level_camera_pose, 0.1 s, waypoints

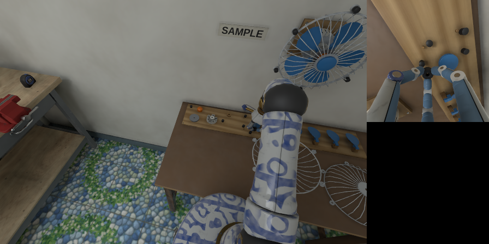R 390 734 547, 7 99 8, 92 -10 37, 18, tips 0 -17 146, 14 8 146, -16 9 146. Base. Camera 1548, 0 78 63, 100 0 0
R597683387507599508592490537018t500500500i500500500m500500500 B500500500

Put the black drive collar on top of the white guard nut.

R587676392507599508593490536004t500507497i490494495m510495495
